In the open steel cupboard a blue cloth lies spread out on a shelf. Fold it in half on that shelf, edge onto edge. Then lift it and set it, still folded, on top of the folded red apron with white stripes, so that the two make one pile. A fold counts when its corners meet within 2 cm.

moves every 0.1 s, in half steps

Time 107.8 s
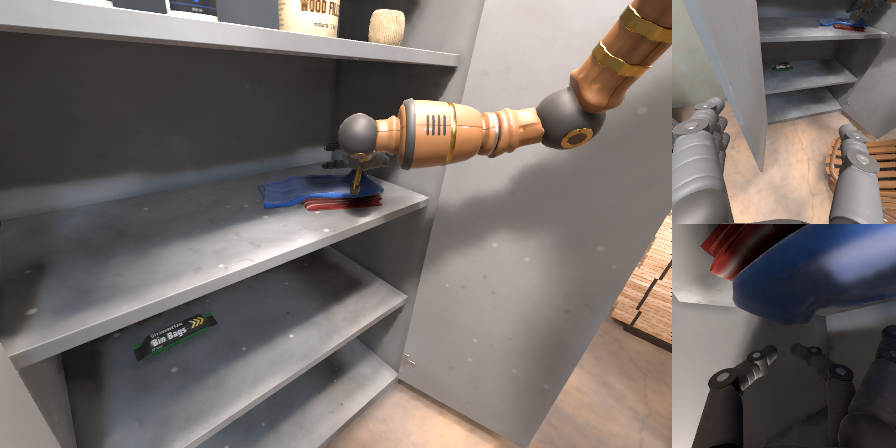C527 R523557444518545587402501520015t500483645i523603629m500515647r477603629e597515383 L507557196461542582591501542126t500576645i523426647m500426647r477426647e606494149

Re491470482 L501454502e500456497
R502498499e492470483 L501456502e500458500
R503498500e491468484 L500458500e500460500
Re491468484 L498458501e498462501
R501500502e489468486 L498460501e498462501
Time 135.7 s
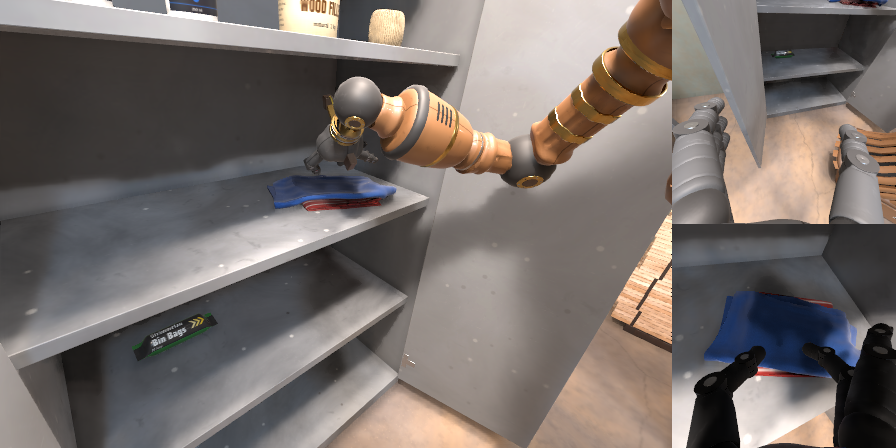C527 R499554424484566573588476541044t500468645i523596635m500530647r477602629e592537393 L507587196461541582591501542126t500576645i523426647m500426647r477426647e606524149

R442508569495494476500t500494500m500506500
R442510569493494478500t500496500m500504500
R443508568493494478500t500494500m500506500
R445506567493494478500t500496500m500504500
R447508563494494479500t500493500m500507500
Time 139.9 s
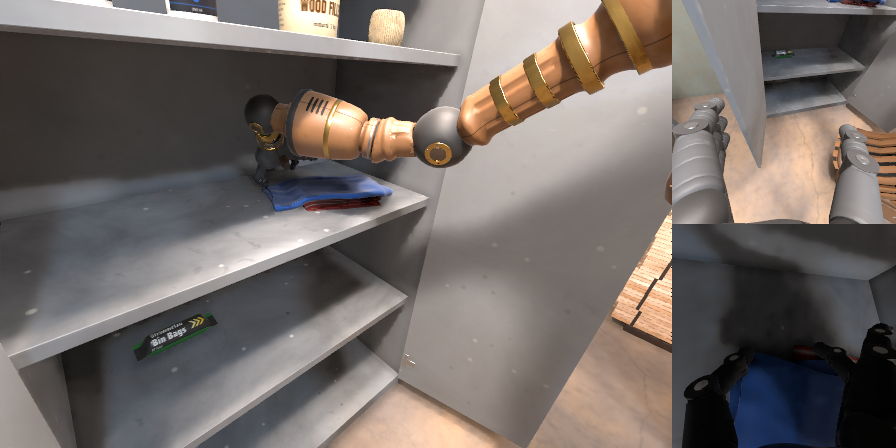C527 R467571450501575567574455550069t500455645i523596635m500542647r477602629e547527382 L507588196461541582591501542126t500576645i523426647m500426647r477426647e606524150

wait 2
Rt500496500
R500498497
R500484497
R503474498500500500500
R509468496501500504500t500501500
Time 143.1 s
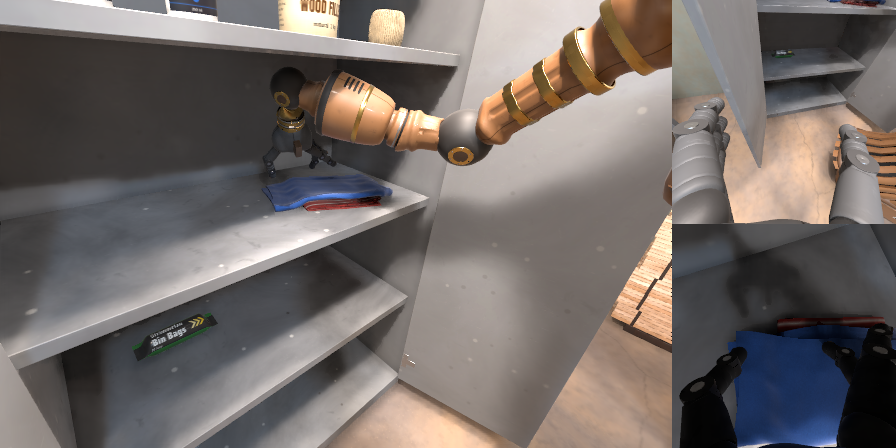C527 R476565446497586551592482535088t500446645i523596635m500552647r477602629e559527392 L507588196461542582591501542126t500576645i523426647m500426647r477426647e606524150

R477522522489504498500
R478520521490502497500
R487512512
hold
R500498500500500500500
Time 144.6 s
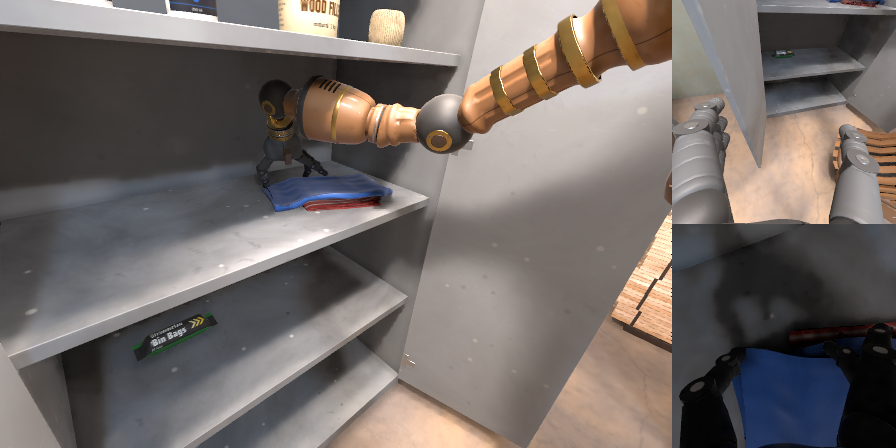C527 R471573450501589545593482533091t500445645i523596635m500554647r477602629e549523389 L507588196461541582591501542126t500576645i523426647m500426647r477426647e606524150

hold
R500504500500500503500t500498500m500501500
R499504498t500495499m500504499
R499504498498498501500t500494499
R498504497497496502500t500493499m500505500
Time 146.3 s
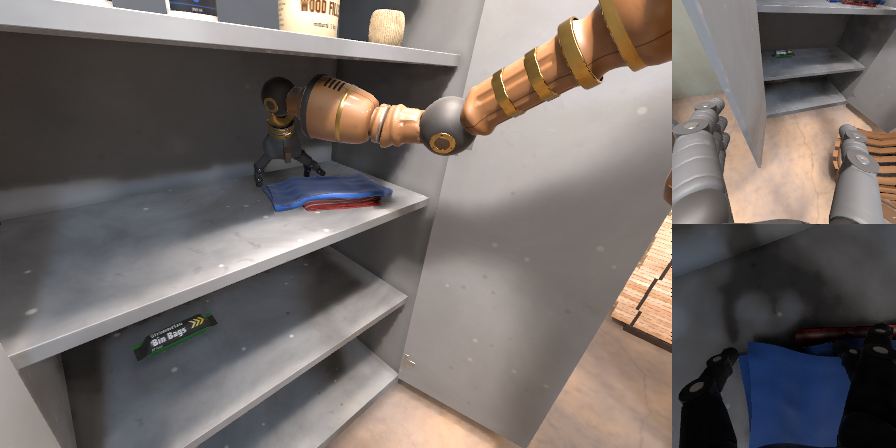C527 R470571449495590544592487537109t500437645i523596635m500563647r477602629e551523390 L507588196461542582591501542126t500576645i523426647m500426647r477426647e606524150

R512492509500508497500t500525501i500499500m500463500r500494505
R509502508501508494500t500497499i500504496m500506498r500501499
R505508506502506493500t500497498m500512497
R501510502504502495500m500512498
R503510500502500496500m500502498
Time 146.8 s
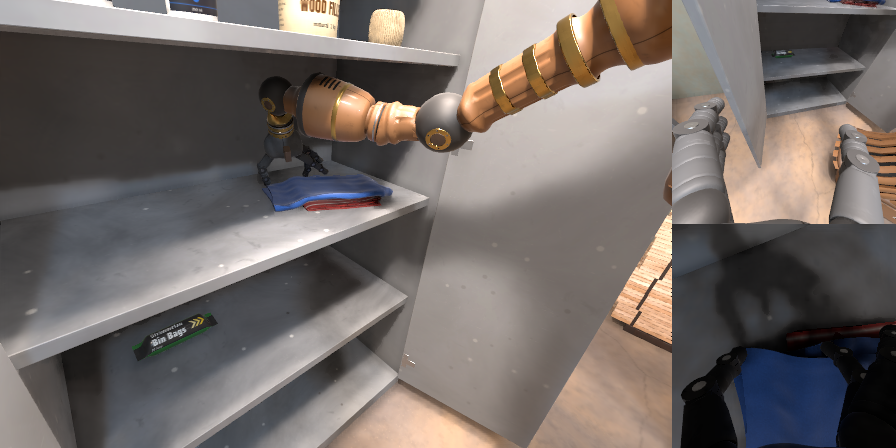C527 R472572451502589545593482532087t500446646i523602630m500551647r477602630e549522389 L507588196461542582591501542126t500576645i523426647m500426647r477426647e606524150

R502512499
R500510500502500499500
R500506500
R500506500
Rt500499500
hold
Rt500496501m500501501
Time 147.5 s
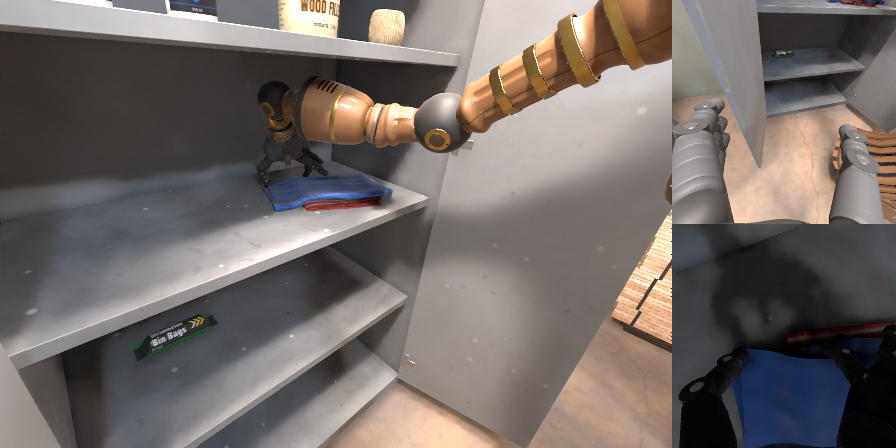C527 R472573451502589546593481532087t500448645i523602629m500552646r477602629e548522389 L507588196461541582591501542126t500576645i523426647m500426647r477426647e606524150

R500506500m500502501
R497506500498500501500t500493500m500504500
R496506498t500492499m500505500
R496506498498500501500t500491499m500505500
R495506496498498501500t500489499m500507500
R495504496498498501500t500491499
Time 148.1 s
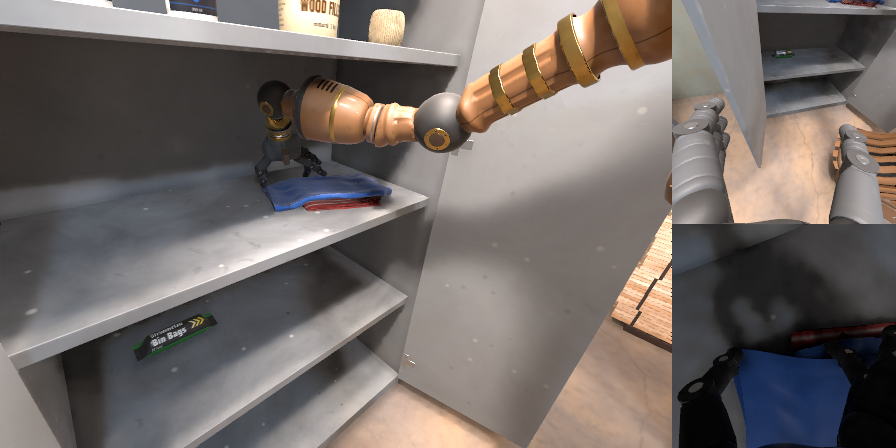C527 R471573450501589546593482532097t500442645i523602629m500556647r477602629e548522389 L507588196461541582591501542126t500576645i523426647m500426647r477426647e606524150

R495506496t500489498m500509499
R495506496498498501500
R498504497498496501500m500507499
R500504497498492501500t500494499m500505499
R502504496500490500500m500504500
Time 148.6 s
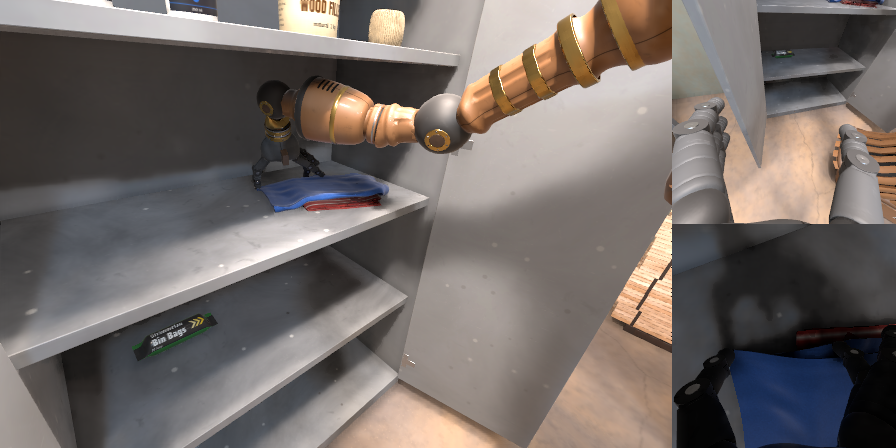C527 R469573449498589545592484536116t500431643i523602629m500565646r477602629e549523389 L507588196461541582591501542126t500576645i523426647m500426647r477426647e606524150

R504504495500492500500t500498500m500502500
Rt500503502m500499501
R502502499500498500500t500513503i500498502m500486502r500498502
Rt500523504i500496504m500471503r500494505
R502504499t500532502i500494505m500454499
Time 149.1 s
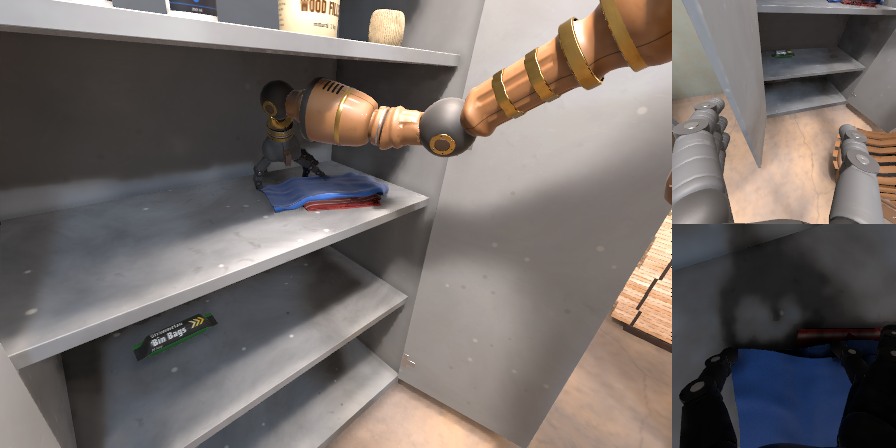C527 R470573449496589545591484539103t500439646i523601630m500559647r477600631e551524389 L507588196461541582591501542126t500576645i523426647m500426647r477426647e606524150

Rt500529500i500494505m500455497r500494505
Rt500517499i500494505m500471497r500494505
Rt500510497i500493505m500485496r500493505
Rt500506497m500495498r500493505
Rt500503498i500494504m500499499
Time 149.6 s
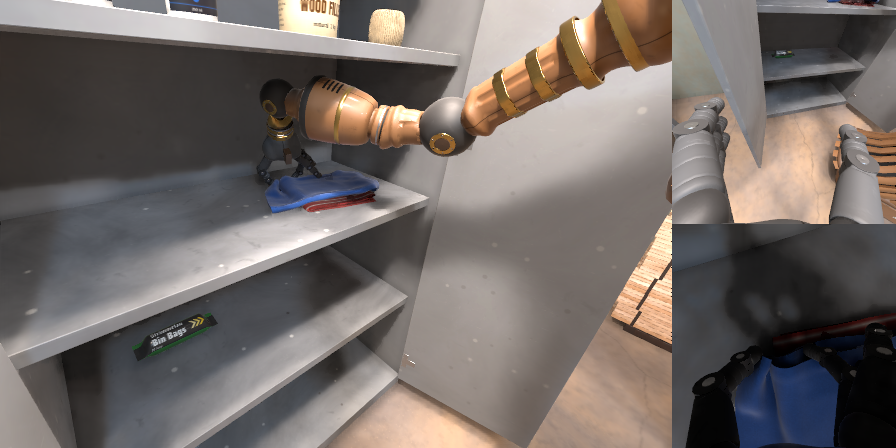C527 R470572449497589546590483539047t500466645i523591638m500530645r477591639e551524389 L507588196461541582591501542126t500576645i523426647m500426647r477426647e606524150

Rt500508498i500493504m500493499r500495503
Rt500505499m500495500r500497502
Rt500502500i500498501m500496501r500499500
Rt500488503i500506496m500509503r500505496
R499510498t500472503i500513491m500526503r500509493
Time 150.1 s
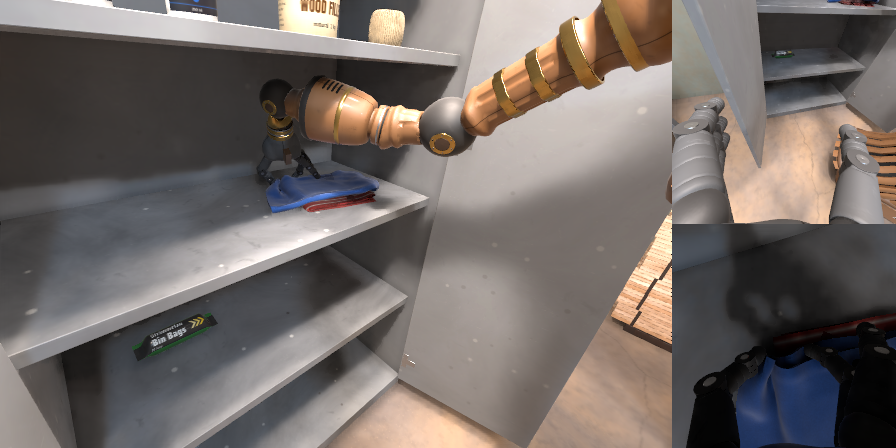C527 R470572448496589546590483539046t500468645i523586641m500531646r477589639e551524389 L507588196461541582591501542126t500576645i523426647m500426647r477426647e606524150

Rt500468501i500513491m500534501r500512491
Rt500476499i500512491m500535499r500510492
Rt500483498m500527496
Rt500489498m500518496r500503497
Rt500490497
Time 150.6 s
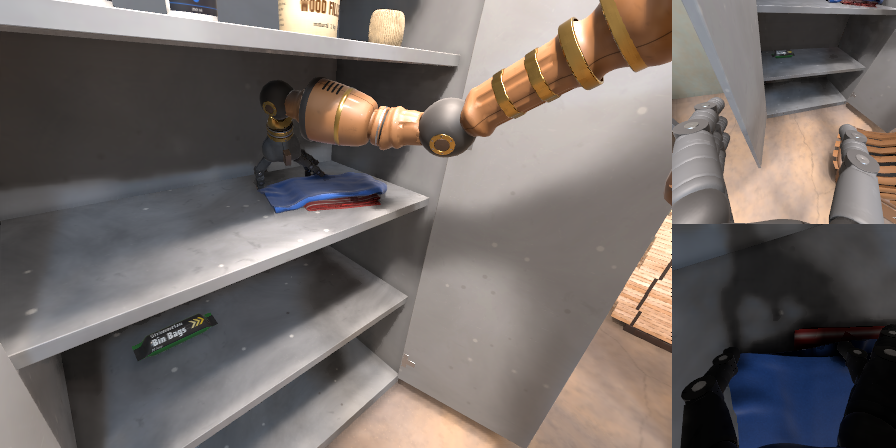C527 R469573448496589545590484539115t500438646i523602630m500570646r477601630e551524389 L507588196461542582591501542126t500576645i523426647m500426647r477426647e606524150

Rt500492497m500497500
Rm500491502
Rt500494498m500491502
Rt500496499
R500502500t500498500
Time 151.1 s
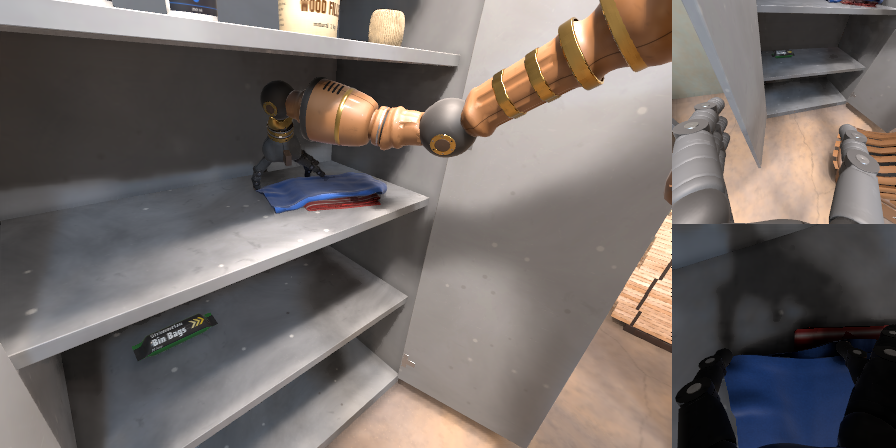C527 R470573448496589545591484540122t500428643i523602629m500568646r477602629e551524389 L507588196461542582591501542126t500576645i523426647m500426647r477426647e606524150

Rt500507503i500499500m500491503r500499501
Rt500513504i500496503m500483504r500497503
Rt500517504i500494505m500478504r500495505
Rt500514503i500494505m500479503r500494505
Ri500494505m500484502r500494505
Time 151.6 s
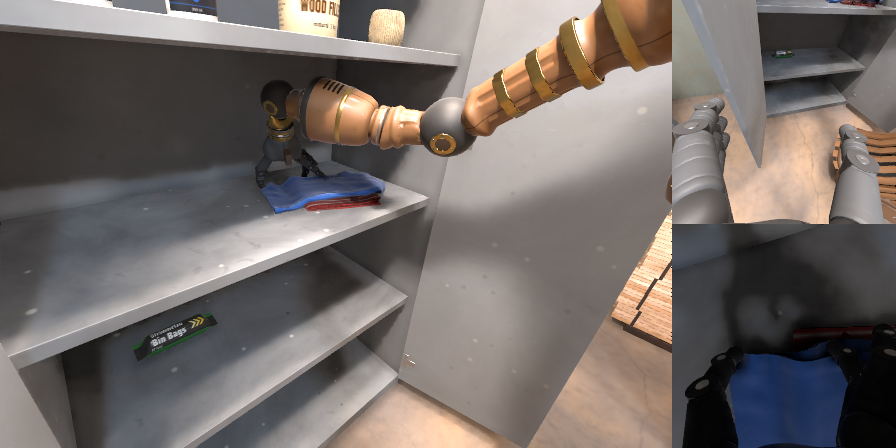C527 R470573449496589545591484539099t500441647i523597634m500558649r477598633e551524389 L507588196461541582591501542126t500576645i523426647m500426647r477426647e606524150

Rt500502500i500494505m500491501r500494505
Rt500499499i500493505m500496500r500493505
Rt500498498i500494504m500498499
Ri500499501r500497502
Ri500501499
R499504498i500503498r500500499
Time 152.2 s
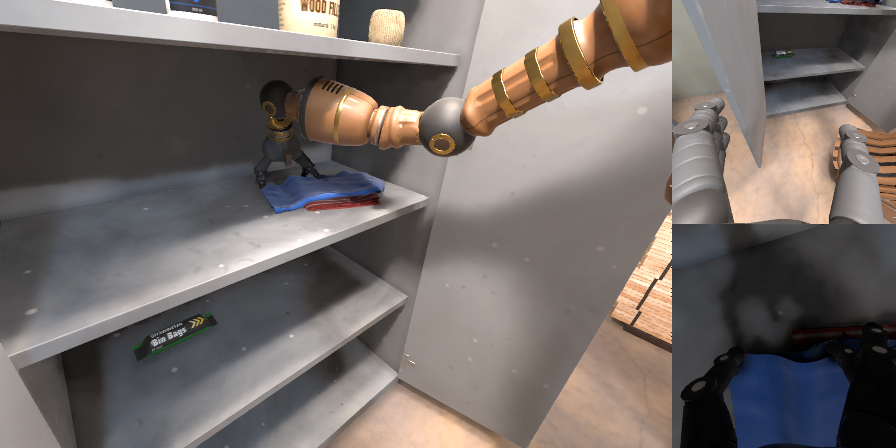C527 R470573449497589545590483539097t500443646i523590639m500557647r477592638e551524389 L507588196461541582591501542126t500576645i523426647m500426647r477426647e606524150

R499500498i500505496m500498500r500502498
R499496498i500504497r500503498
R500488500498500501500i500504497r500504497
R502480499i500503497m500499500r500504497
R505472496i500503497
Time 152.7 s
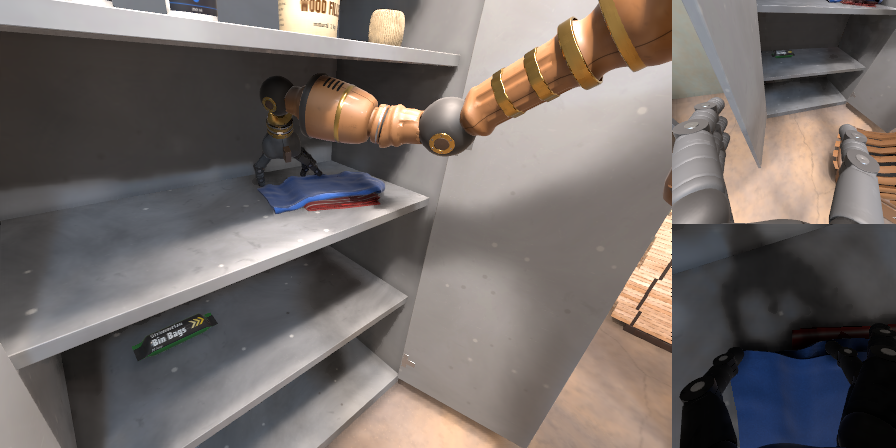C527 R469571448496589545590484540096t500442646i523595635m500556647r477595635e551524390 L507588196461542582591501542126t500576645i523426647m500426647r477426647e606524150

R514470495506498501500t500492499i500508494m500507499r500507494
R528468491515496504500t500491499i500507495m500509499
R542468486522496506500
R551468481526496505500m500504500
R554470479526496505500
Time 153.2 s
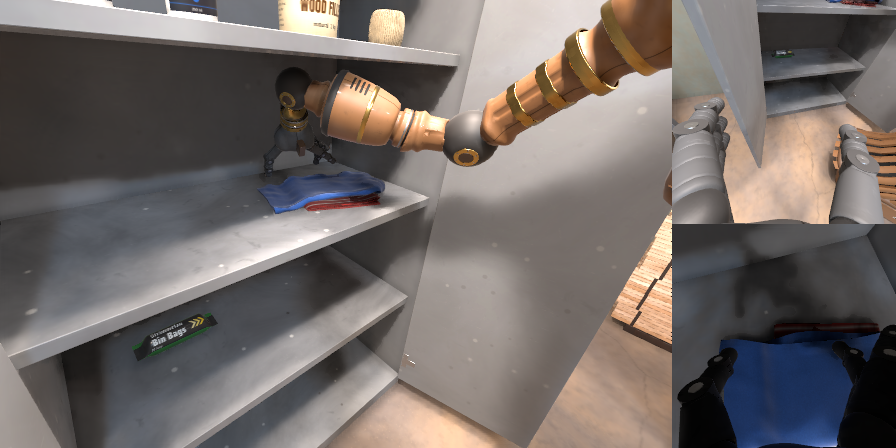C527 R478562445491581558590481540113t500435645i523602630m500565646r477602629e566529394 L507588196461542582591501542126t500576645i523426647m500426647r477426647e606524150

R558476474524498505500
R561480471521502504500
R566484471518506501500t500499500i500501499
R566488468516508501500
R566490468514508502500
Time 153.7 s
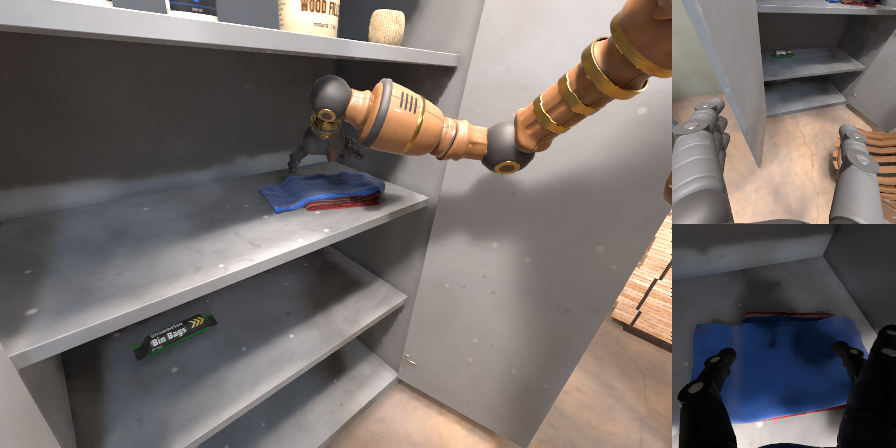C527 R493557438490569571591477535115t500433645i523602630m500565647r477602629e585532398 L507588196461542582591501542126t500576645i523426647m500426647r477426647e606524150

R556490475511508502500
R530494487
R506498498502502499500
hold
hold
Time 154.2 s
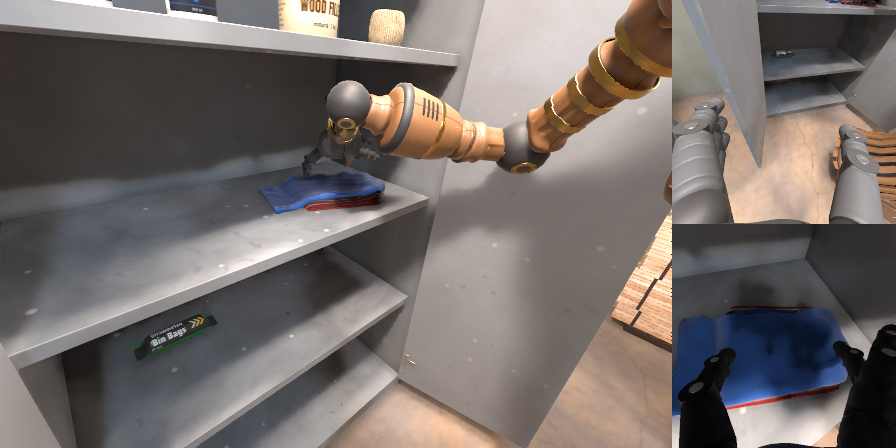C527 R502555434492564576592476530115t500433645i523601630m500565647r477602629e591532399 L507588196461542582591501542126t500576645i523426647m500426647r477426647e606524150

R493502528502498493500t500502500m500499500
R487504555503496488500t500509502i500500499m500487502r500498502
R479506566505496486500t500504500i500501499m500497500r500501500
R479508566505496486500t500508500m500497499
R481506564504496485500t500501500i500503497m500499499
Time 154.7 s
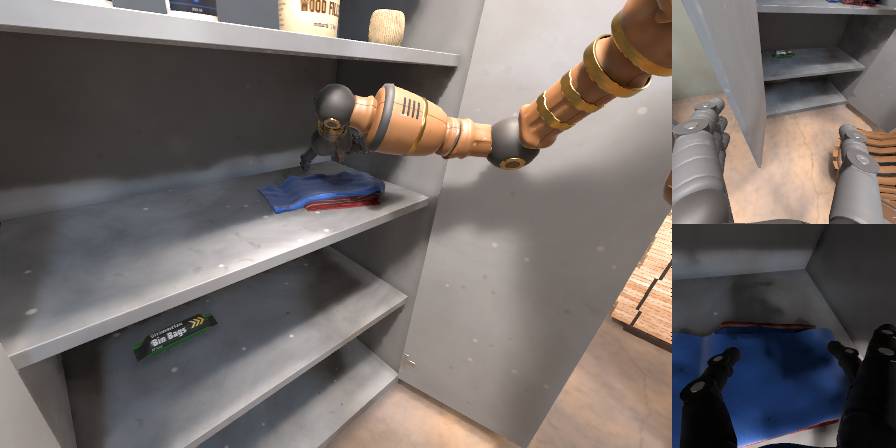C527 R498557447496563578589466532103t500439645i523600632m500560647r477603629e586530400 L507588196461542582591501542126t500576645i523426647m500426647r477426647e606524150

R483504563505496484500t500505500m500493500
R481504562505496486500t500507500m500495500
R480506563504494485500t500510500m500495500
R484508565503492480500m500496500
R489512566502490476500t500507500m500495500
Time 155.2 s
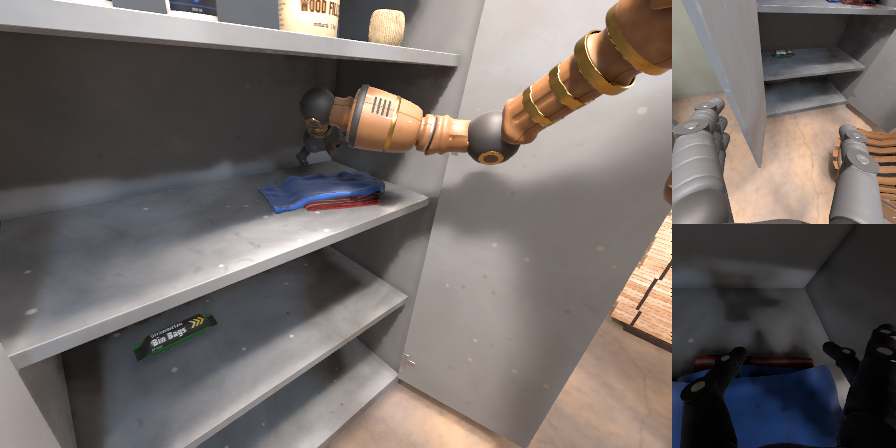C527 R494558465503560580580451534087t500448645i523599633m500553647r477603629e575528399 L507588196461542582591501542126t500576645i523426647m500426647r477426647e606524150

R491512567502488473500m500495500
R491512564502486473500m500495500
R491512564501488474500t500500499m500495500
R489512566501488474500t500504500m500495500
R489512566501488474500t500502500m500495500
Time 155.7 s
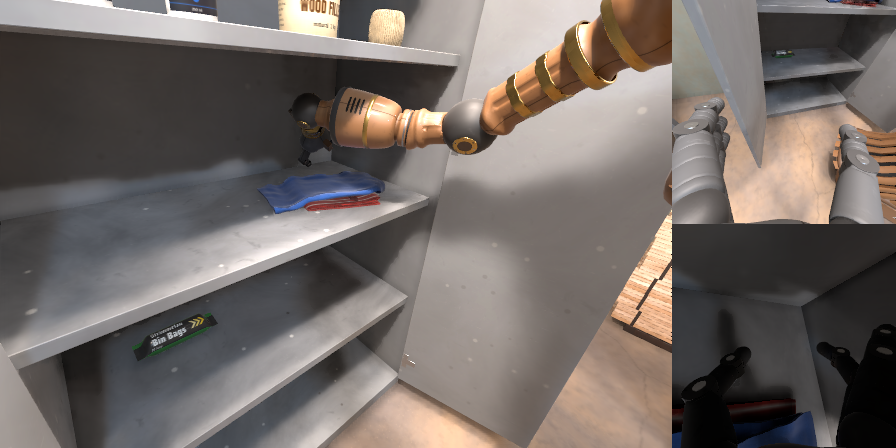C527 R491562483509558581561433542076t500452645i523599633m500545647r477603629e562523398 L507588196461542582591501542126t500576645i523426647m500426647r477426647e606524150

R491512562499488476500t500503500m500496500
R495508536498492484500t500502500m500497500
R498502511t500503500
Rt500503500
Rt500501500m500497500
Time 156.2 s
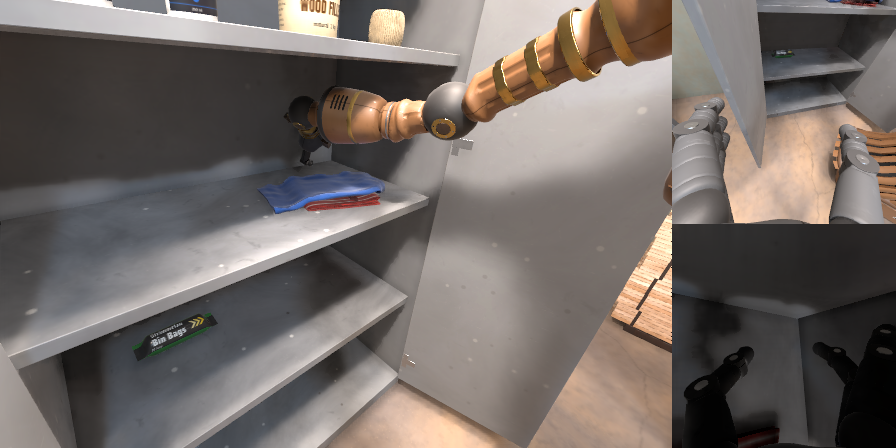C527 R490563492512558581550426545069t500455645i523599633m500541647r477603629e554518397 L507588196461542582591501542126t500576645i523426647m500426647r477426647e606524150

R498498494501500502500t500502500m500499500
R486494468498504511500t500506499i500503497m500491499r500498502
R474488439496508521500t500502500i500504496m500501500r500499500
R469484426495510524500
R468484424494510525500i500504496r500501499
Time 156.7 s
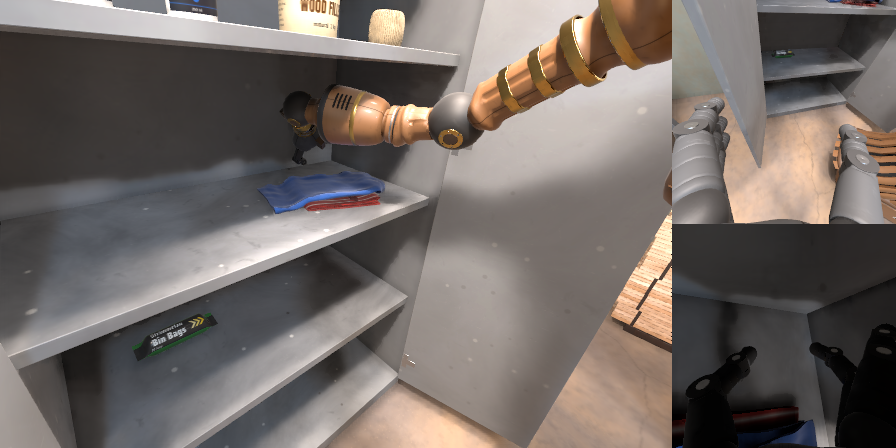C527 R485561481508560579561434544063t500458645i523598633m500539647r477600631e557522395 L507588196461542582591501542126t500576645i523426647m500426647r477426647e606524150

R469488426492508523500t500499500r500502498
R475490426492506519500
R477496427491504512500r500504497
R482502426489504506500i500504496
R483504428488502504500r500503497
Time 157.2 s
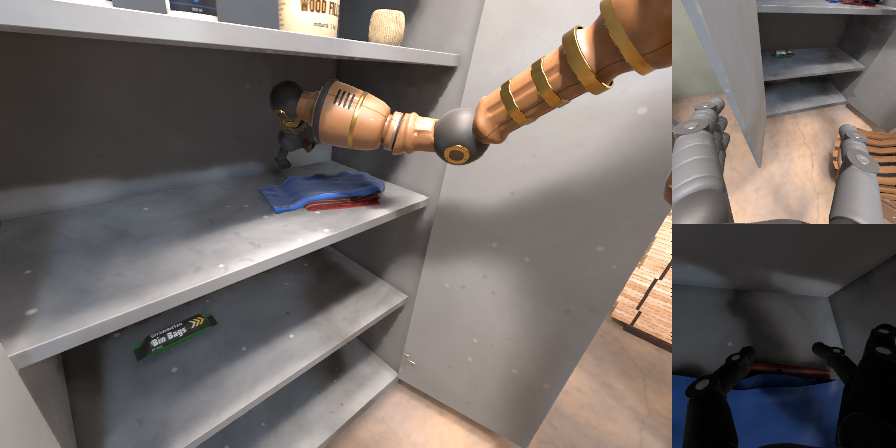C527 R478560460503567574573448545066t500457645i523598633m500541647r477602630e558528390 L507588196461542582591501542126t500576645i523426647m500426647r477426647e606524150

R484506429487500502500r500501499
R485508434488500501500
R485510441488500501500i500504496
R486516455
R487524470
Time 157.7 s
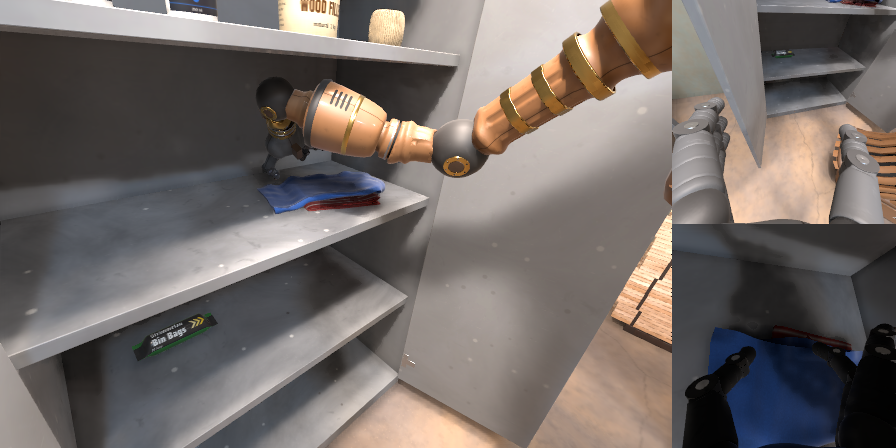C527 R474563443501574567573454550066t500457645i523598633m500541647r477603629e556532384 L507588196461542582591501542126t500576645i523426647m500426647r477426647e606524150

R487526480
R489524486498500501500i500504496
R493522490
R496518495
R500514500
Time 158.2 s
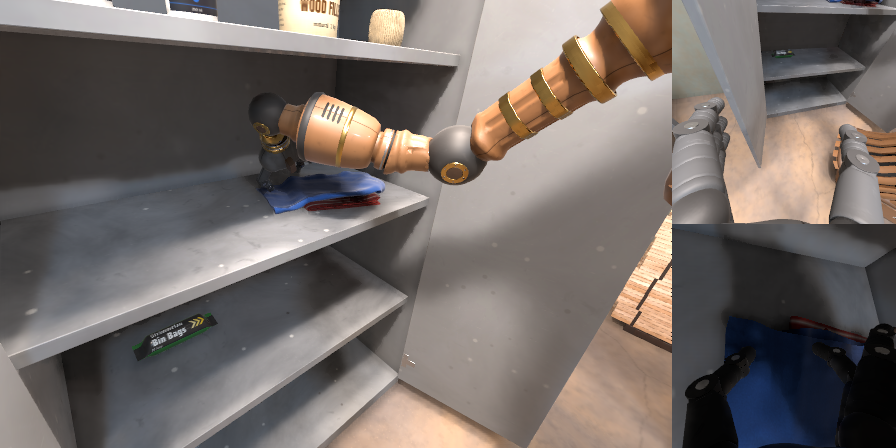C527 R472569439501575566574454550066t500457645i523597634m500541647r477603629e554533380 L507588196461542582591501542126t500576645i523426647m500426647r477426647e606524150

R500514500i500504496
hold
hold
hold
R497504500t500498500i500504497
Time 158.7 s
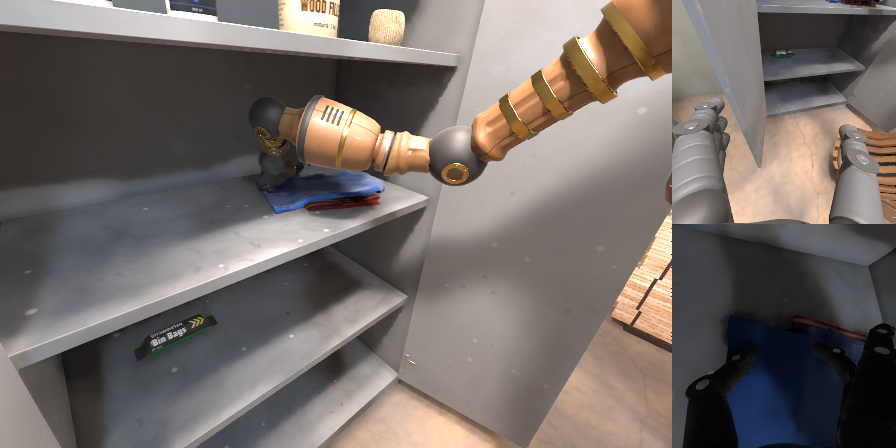C527 R471570439501575566574455550064t500459645i523597634m500541647r477603629e554534380 L507588196461542582591501542126t500576645i523426647m500426647r477426647e606524150

R492504496
R488504494
R488504494t500496501i500504496
R490502493
R488502494t500495501i500504497
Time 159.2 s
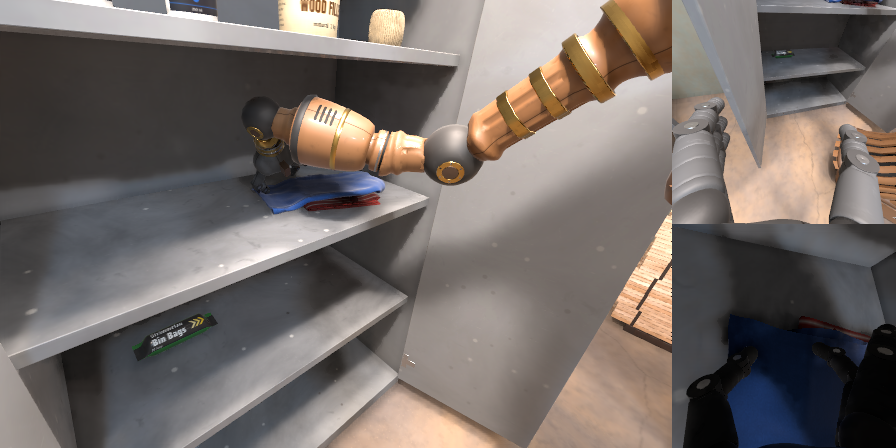C527 R469570438501575566574455550063t500460645i523599632m500541647r477603629e551533378 L507588196461541582591501542126t500576645i523426647m500426647r477426647e606524150

R488504494t500494500i500502498
R488504494i500504497
Rt500494500i500502498
Rt500494500i500501499
Rt500494500
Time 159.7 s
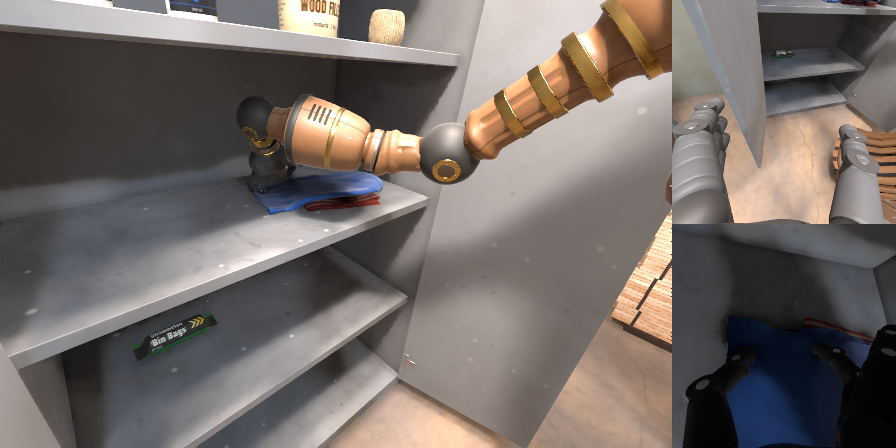C527 R467570437501575566574455550065t500458645i523601631m500541647r477603629e549532376 L507588196461541582591501542126t500576645i523426647m500426647r477426647e606524150

Ri500502498
R499504498t500494500
R496504498
R494502495
R495496496t500494501
R497488500
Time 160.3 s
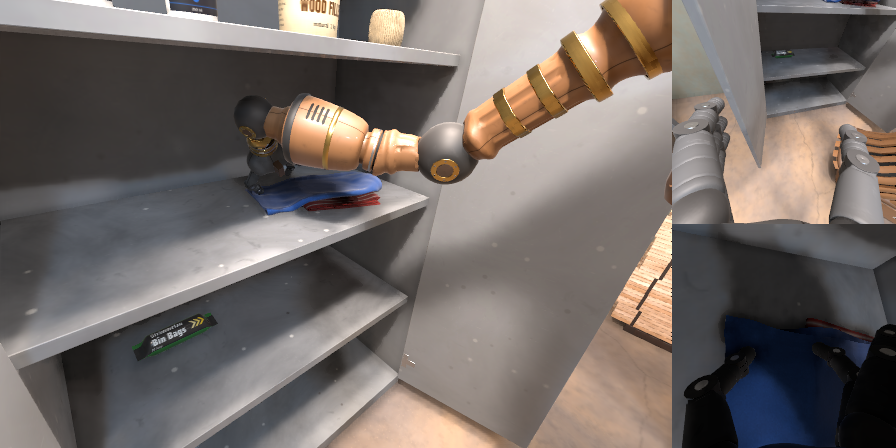C527 R466570436501575566574455550067t500456645i523601631m500541647r477603629e548532376 L507588196461542582591501542126t500576645i523426647m500426647r477426647e606524150

R501476504
R503466510t500498500
R506462521502500499500t500502500
R513464533503500498500t500504499
R524474555508500497500
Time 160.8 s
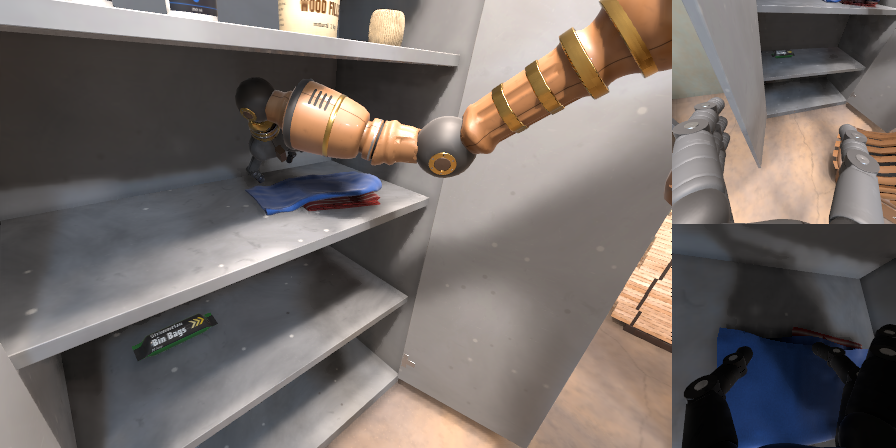C527 R466563440501574567573454550070t500453646i523601631m500541647r477603629e548530379 L507588196461542582591501542126t500576645i523426647m500426647r477426647e606524150

R535486573511500494500t500503500
R541494581512500493500t500502500
R541496581514500495500
R540496580512500493500
R538496577510498493500
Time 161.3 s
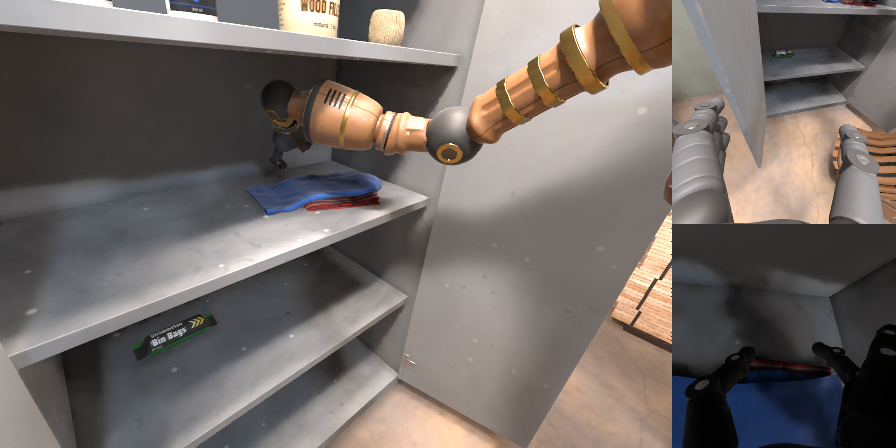C527 R477559462505566575570444544066t500457645i523601631m500541647r477603629e555527389 L507588196461542582591501542126t500576645i523426647m500426647r477426647e606524150

R539504571508498491500
R538508567504498489500
R537508565504496489500
R535508566503496490500
R537510565502496489500
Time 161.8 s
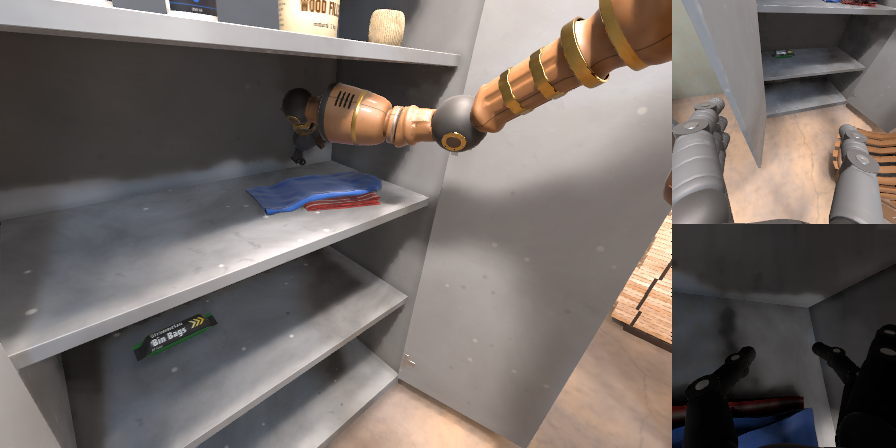C527 R487561481510562578563436543066t500457645i523601631m500541647r477603629e558522396 L507588196461542582591501542126t500576645i523426647m500426647r477426647e606524150

R533508560503496490500
R519506536502498493500
R507502512
hold
hold
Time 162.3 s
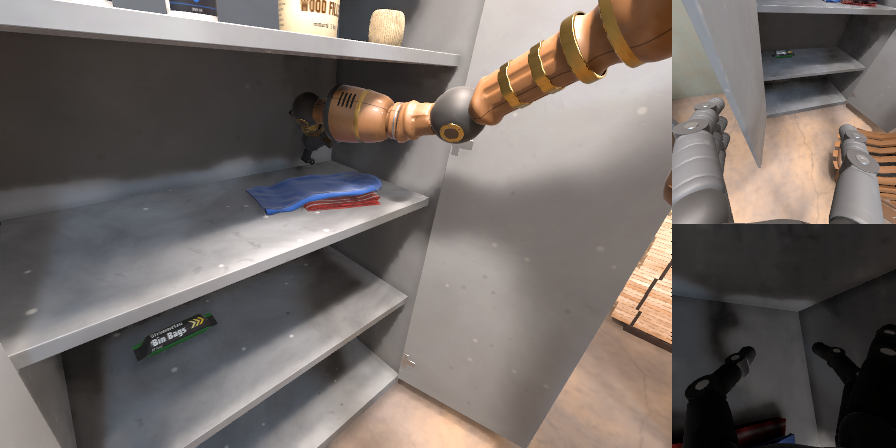C527 R492563490512560579559432543066t500457645i523601631m500541647r477603629e558520399 L507588196461542582591501542126t500576645i523426647m500426647r477426647e606524150

hold
hold
R482492476504492492500
R465484451508484484500
R458482441510480483500
